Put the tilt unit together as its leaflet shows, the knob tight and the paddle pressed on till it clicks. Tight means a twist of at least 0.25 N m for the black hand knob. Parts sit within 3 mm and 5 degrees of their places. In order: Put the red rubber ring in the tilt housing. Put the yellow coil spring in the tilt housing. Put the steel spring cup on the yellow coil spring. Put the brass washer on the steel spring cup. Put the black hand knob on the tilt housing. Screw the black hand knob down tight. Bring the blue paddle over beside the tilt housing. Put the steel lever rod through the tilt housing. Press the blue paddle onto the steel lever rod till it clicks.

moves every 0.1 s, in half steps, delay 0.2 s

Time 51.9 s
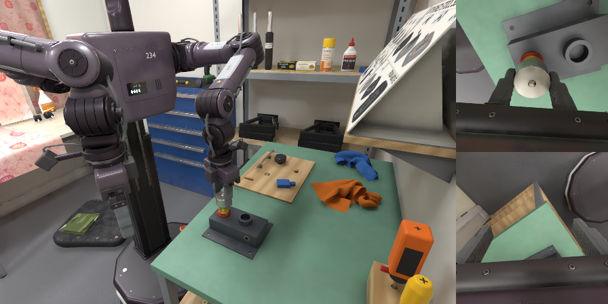C526 R444581345500600500450500587110e373489348 L493610392500600500560500420044e516509456

L499508503
L499508503
L501506504
hold
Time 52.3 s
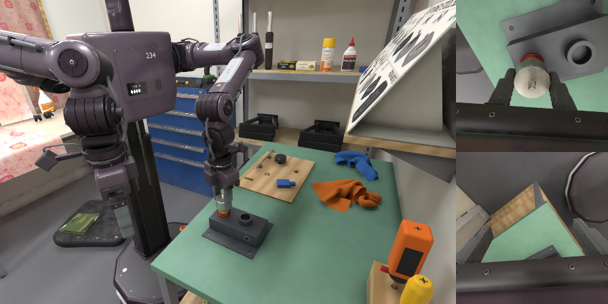C526 R444581345500600500450500587110e373489348 L493612392500600500560500420044e515510455

L501500502
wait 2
L499500503498500501514
L499500503500500500513
L499500504500500500500
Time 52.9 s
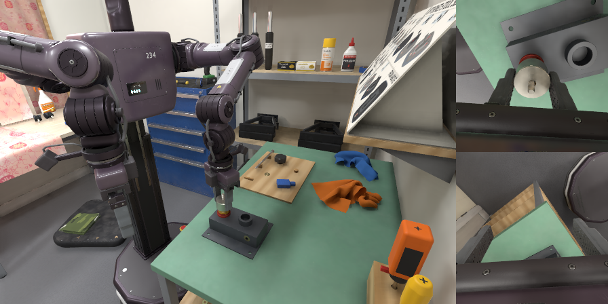C526 R444581345500600500450500587110e373489348 L493613392500600500560500420044e515511455

hold
hold
hold
L501498502
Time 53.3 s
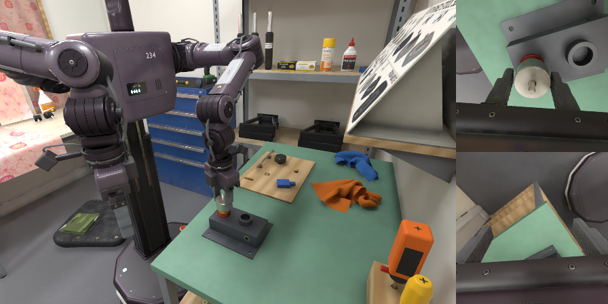C526 R444581345500600500450500587110e373490348 L493613392500600500560500420057e516511455

hold
hold
L501480502
L501458504500500500487
L505436509
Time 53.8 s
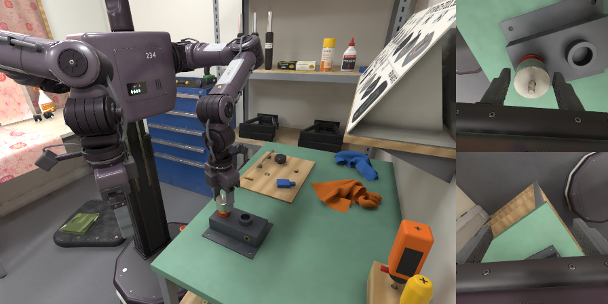C526 R444581345500600500450500587110e373489348 L493612392500600500560500420057e516511455

L508428518
L523448539e521466538
L537482562e530480553
L549506579e537496568
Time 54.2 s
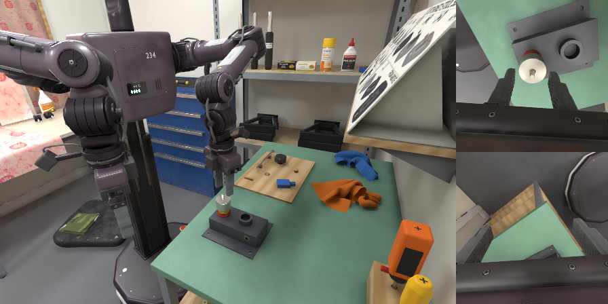C526 R444581345500600500450500587110e373489348 L495599395500600500560500420044e518504459

L554518588500500500500e538506578
L554522590e532504580
L555522592
L554520590
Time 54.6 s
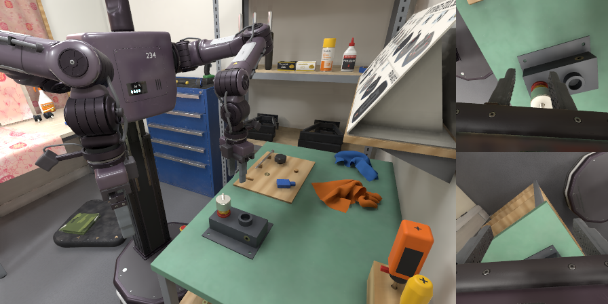C526 R444581345500600500450500587110e373489348 L506601412500600500560500420044e526502474

L554520590
L556520589
L555518587
L554520588e498506578
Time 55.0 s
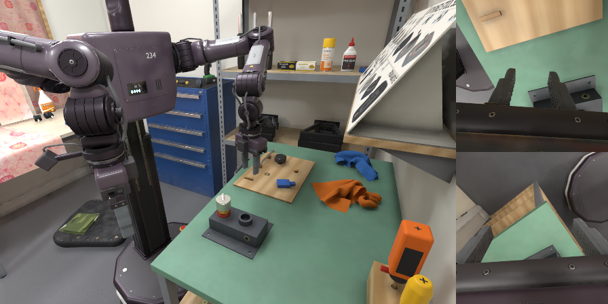C526 R444581345500600500450500587110e373490348 L518606431500600500560500420044e531503494

L552524588e494516578
L550526585e490528581
L549528579
L540536565e489528545
